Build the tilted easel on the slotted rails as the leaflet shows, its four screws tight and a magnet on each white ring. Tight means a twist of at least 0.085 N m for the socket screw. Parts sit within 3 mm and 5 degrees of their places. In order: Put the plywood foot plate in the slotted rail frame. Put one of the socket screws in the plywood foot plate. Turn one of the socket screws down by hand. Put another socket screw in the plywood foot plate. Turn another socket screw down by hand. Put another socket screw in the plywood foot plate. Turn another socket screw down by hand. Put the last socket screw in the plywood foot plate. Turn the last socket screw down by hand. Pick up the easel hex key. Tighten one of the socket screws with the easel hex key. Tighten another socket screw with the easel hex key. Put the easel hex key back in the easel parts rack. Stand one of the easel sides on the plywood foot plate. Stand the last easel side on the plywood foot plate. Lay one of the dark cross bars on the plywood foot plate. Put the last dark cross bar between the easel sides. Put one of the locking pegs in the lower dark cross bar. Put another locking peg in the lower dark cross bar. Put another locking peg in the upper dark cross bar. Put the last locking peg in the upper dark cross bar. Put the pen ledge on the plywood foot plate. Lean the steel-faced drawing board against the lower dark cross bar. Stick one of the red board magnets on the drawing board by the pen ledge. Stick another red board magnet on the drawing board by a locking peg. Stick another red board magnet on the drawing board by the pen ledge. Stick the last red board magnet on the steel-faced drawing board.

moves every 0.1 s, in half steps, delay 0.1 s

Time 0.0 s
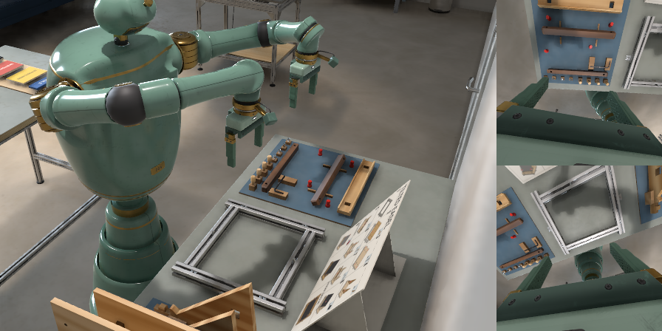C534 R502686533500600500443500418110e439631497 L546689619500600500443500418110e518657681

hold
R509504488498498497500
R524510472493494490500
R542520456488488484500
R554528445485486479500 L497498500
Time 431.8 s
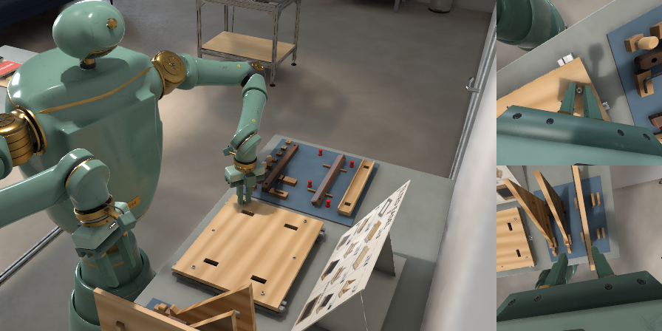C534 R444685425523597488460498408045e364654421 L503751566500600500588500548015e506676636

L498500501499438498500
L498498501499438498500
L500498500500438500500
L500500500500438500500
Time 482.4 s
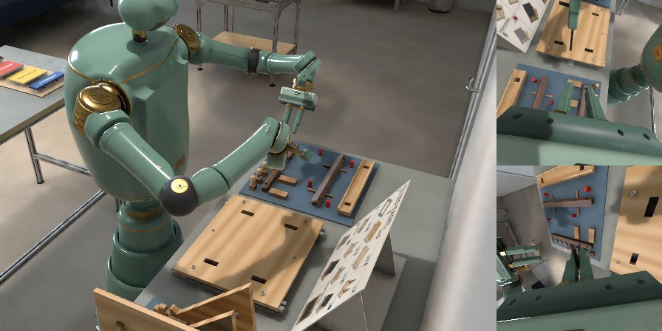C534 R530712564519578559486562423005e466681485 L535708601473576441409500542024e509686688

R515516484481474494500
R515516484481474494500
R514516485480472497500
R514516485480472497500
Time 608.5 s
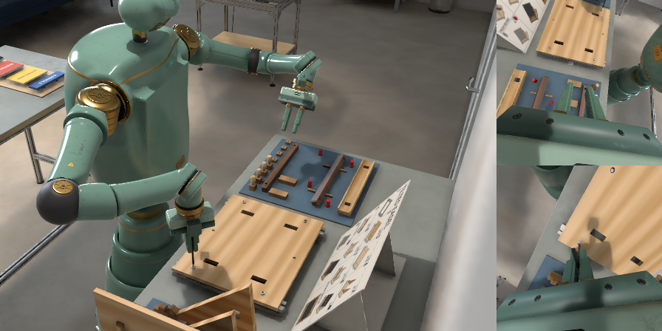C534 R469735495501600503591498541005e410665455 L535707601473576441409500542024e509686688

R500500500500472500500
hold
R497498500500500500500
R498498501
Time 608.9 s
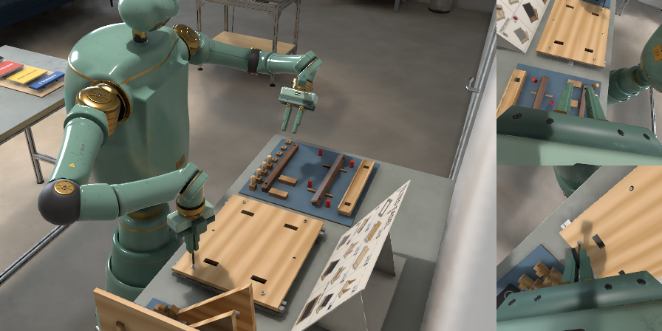C534 R469735496500600503577499564005e410665455 L535708601473576441409500542024e509686688

hold
hold
hold
hold
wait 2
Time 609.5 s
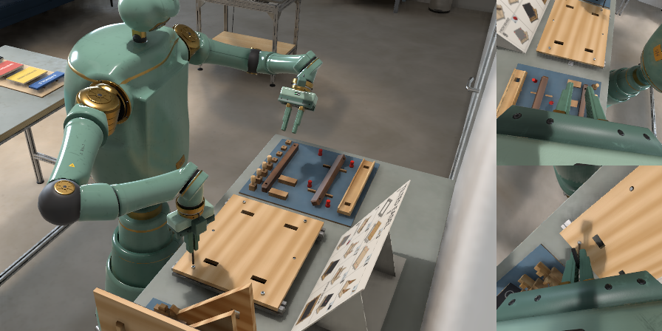C534 R469734496499600502577499564005e410665455 L535707601473576441409500542024e509686688

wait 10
R497500500
hold
hold
hold
hold
hold
hold
R500500500
R500502500
R500504500
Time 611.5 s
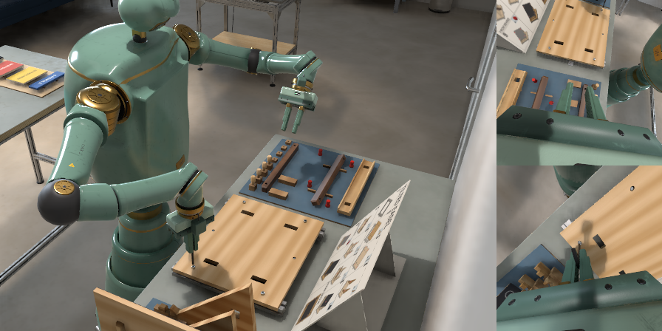C534 R469735496499600502577499564005e410665455 L535707601473576441409500542024e509686688

R500504500
R500504500
hold
R500502500
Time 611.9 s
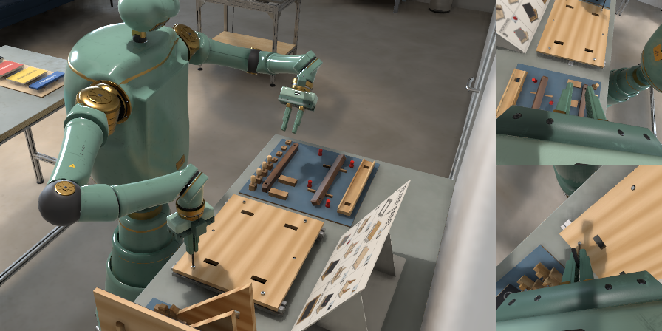C534 R469736496499600502577499564005e410665455 L535707601473576441409500542024e509686688

R500504500
R498504501
R498504501
R498504501
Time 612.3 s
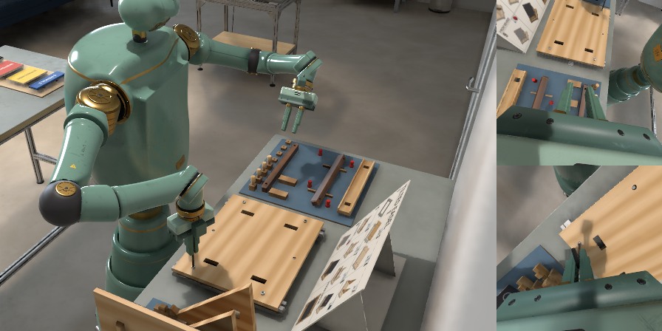C534 R469737496499600502577499564005e411666455 L535708601473576441409500542024e509686688

R500504500
R500504500
hold
hold
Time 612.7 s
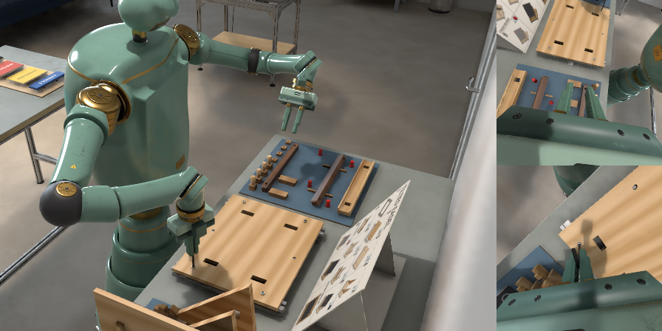C534 R469737496499600502577499564005e411666455 L535707601473576441409500542024e509686688

R498502501
hold
R498502501
hold
R500504500
R500500500
hold
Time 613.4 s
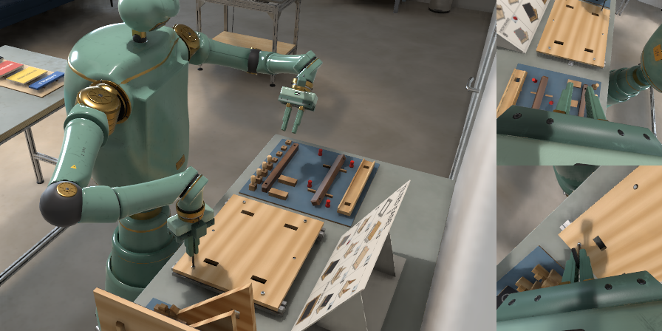C534 R469738496500600502577499564005e411666456 L535707601473576441409500542024e509686688

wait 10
R500502500
hold
R500502500500504500500
R500502500500510500500
R500504500500514500500
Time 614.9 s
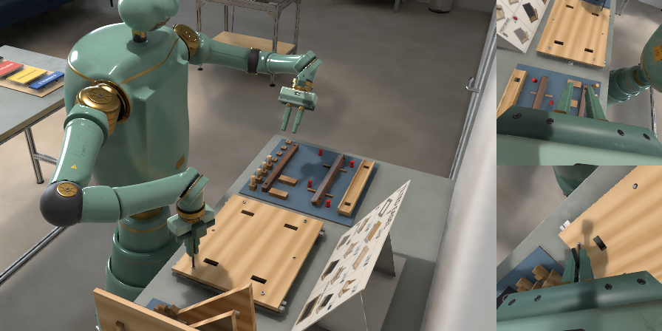C534 R469738496499600502578499563005e411666456 L535707601473576441409500542024e509686688

R500502500500516500500
R500502500500518500500
R500502500500518500500
R500504500500516500500
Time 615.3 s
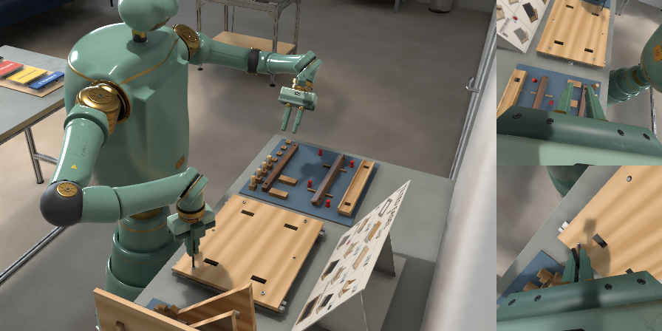C534 R469738496499600502585499552005e411666456 L535708601473576441409500542024e509686688

R500502500500516500500
R500502500500518500500
R499502498502518499500
R499502498502516499500
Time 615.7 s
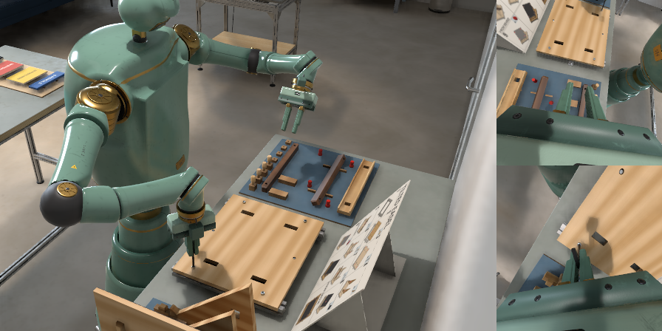C534 R469738496499600502591500542005e411666456 L535708601473576441409500542024e509686688

R498502501499516498500
R500504500498518501500
R500502500500518500500
R500502500500516500500
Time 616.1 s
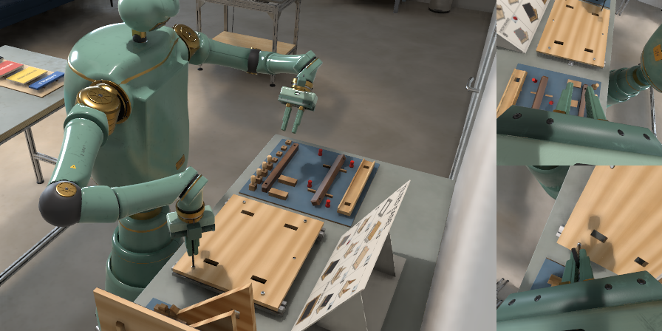C534 R469738496500600502595499530005e411666456 L535707601473576441409500542024e509686688

R500504500500516500500
R500502500500518500500
R500502500500518500500
R500502500500516500500
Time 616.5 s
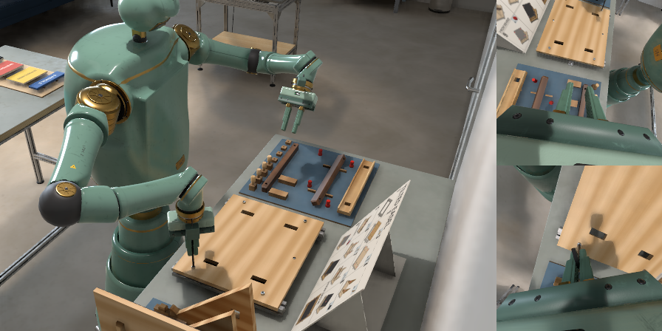C534 R469738496500600502598499518005e411666455 L535707601473576441409500542024e509686688

R500504500500516500500
R500502500500516500500
R500502500500518500500
R499502498502518499500
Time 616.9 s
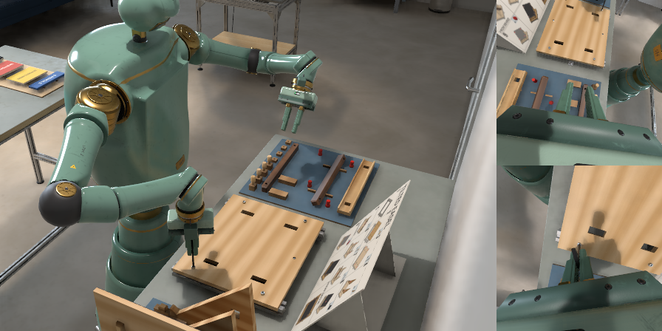C534 R469738496500600502600499507005e411666456 L535707601473576441409500542024e509686688

R499502498502516499500
R500502500500516500500
R500504500498518501500
R500502500500518500500
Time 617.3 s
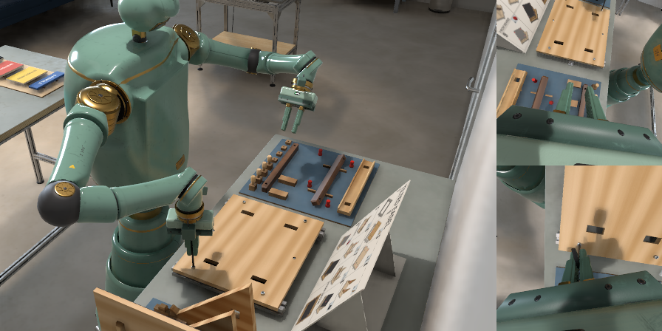C534 R469738496501600502600499494005e410666455 L535707601473576441409500542024e509686688

R500502500500516500500
R500502500500516500500
R500504500500516500500
R500502500500518500500
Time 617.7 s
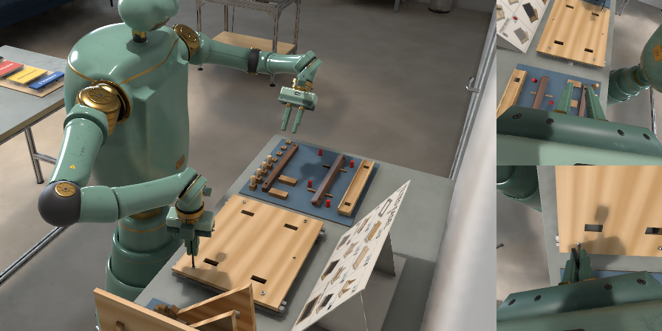C534 R469738496501600502598499482005e410666456 L535707601473576441409500542024e509686688

R500502500500518500500
R500502500500516500500
R498502501499516498500
R498502501499518498500
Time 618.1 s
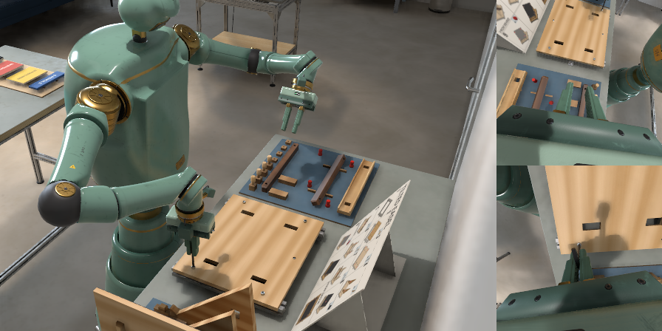C534 R469738496501600502596500471005e410666455 L535707601473576441409500542024e509686688

R500502500500518500500
R502504499501516502500
R500502500500516500500
R499502498502518499500
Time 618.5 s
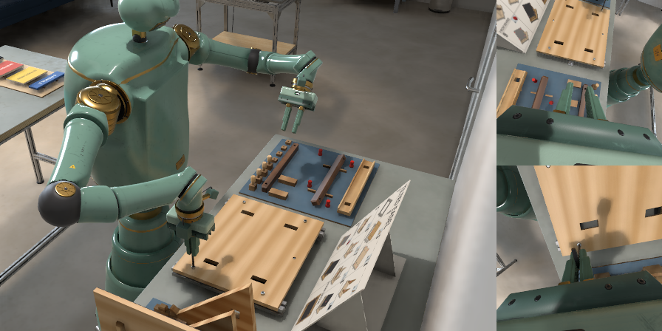C534 R469738496501600502591500459005e410666456 L535707601473576441409500542024e509686688

R499502498502518499500
R500502500500516500500
R500504500498516501500
R500502500500516500500
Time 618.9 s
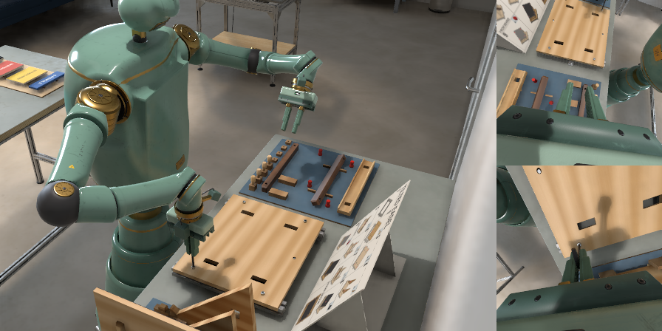C534 R469738496502600502586499448005e410666455 L535707601473576441409500542024e509686688

R500502500500518500500
R500502500500518500500
R500502500500516500500
R500502500500516500500
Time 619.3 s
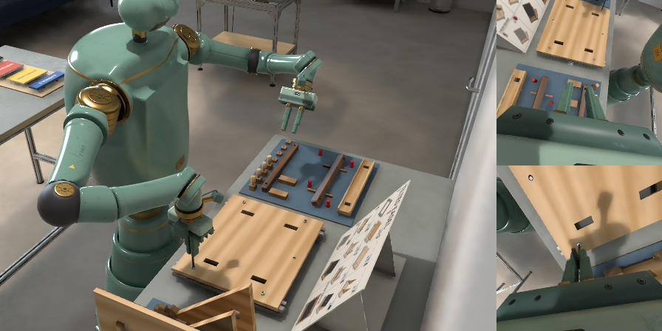C534 R469738496502600502578500438005e410666455 L535707601473576441409500542024e509686688

R500502500499516498500
R500504500499518498500
R500502500500518500500
R500502500500516500500
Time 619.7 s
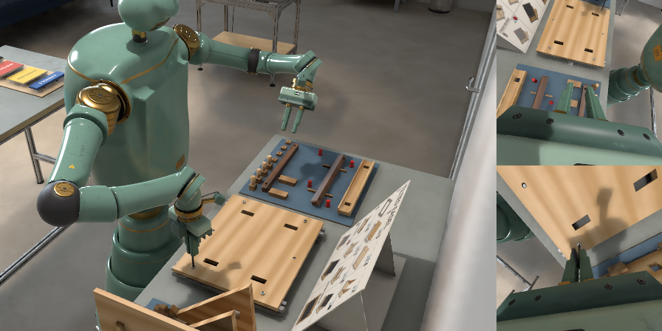C534 R469738496503600501570499429005e410666455 L535707601473576441409500542024e509686688

R500502500500516500500
R500502500500518500500
R500502500500518500500
R500502500500516500500
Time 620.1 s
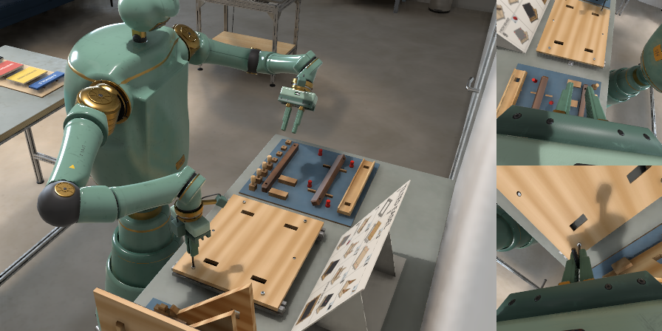C534 R469738496502600501561499421005e410666455 L535707601473576441409500542024e509686688

R500504500500516500500
R500502500500518500500
R500502500500518500500
R500502500500516500500
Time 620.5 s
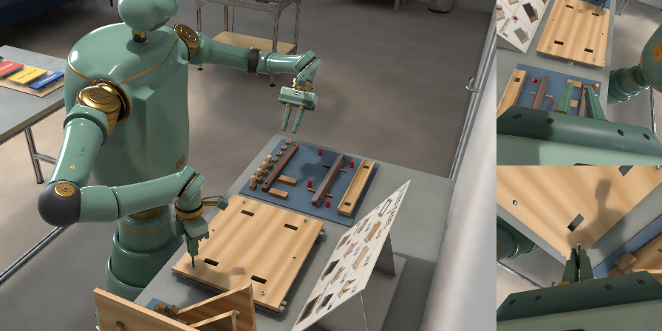C534 R469738496502600500551499414005e410666455 L535707601473576441409500542024e509686688

R500502500500516500500
R499502498502518499500
R499502498502518499500
R500502500500516500500
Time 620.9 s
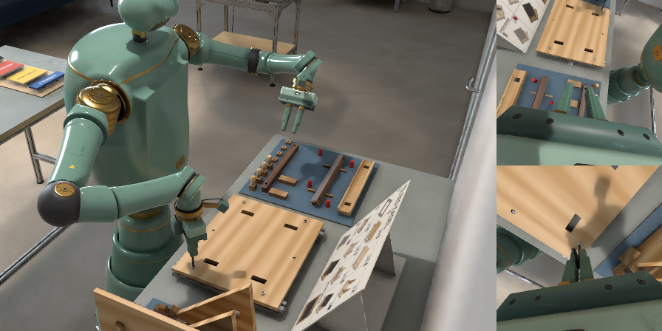C534 R469738496503600501540500408005e410666456 L535707601473576441409500542024e509686688

R500504500498516501500
R500502500500518500500
R500502500500518500500
R500502500500516500500
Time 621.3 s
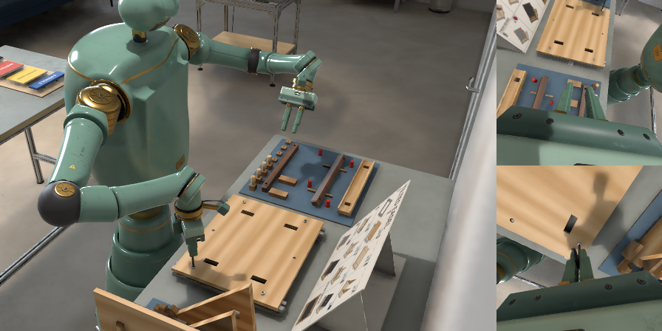C534 R469738496502600500528500404005e410666456 L535707601473576441409500542024e509686688

R500502500500516500500
R500502500499518498500
R500502500499518498500
R500502500500516500500
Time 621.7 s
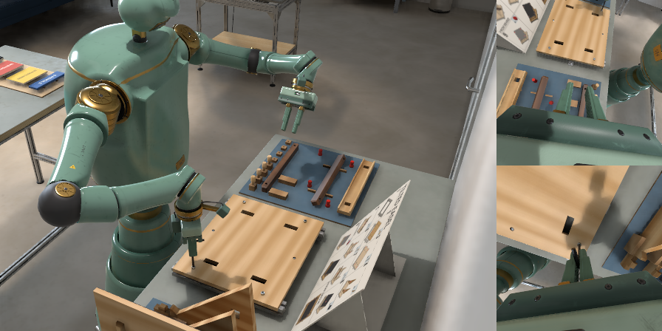C534 R469738496503600499517499401005e410666456 L535707601473576441409500542024e509686688

R500502500500516500500
R500504500500518500500
R499502498502518499500
R499502498502516499500
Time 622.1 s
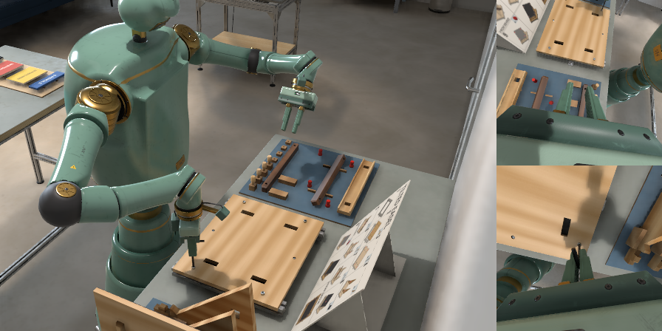C534 R469738496502600499504499400005e410666456 L535707601473576441409500542024e509686688

R500502500500516500500
R500502500498516501500
R499502498500518500500
R500502500500518500500
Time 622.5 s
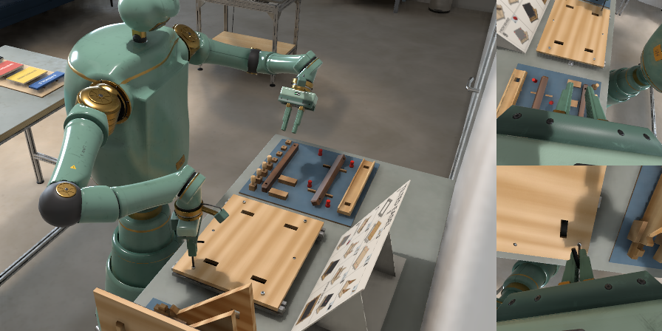C534 R469738496502600499493499400005e410666456 L535708601473576441409500542024e509686688

R500502500500518500500
R499504498500516500500
R500502500500516500500
R499502498500516500500
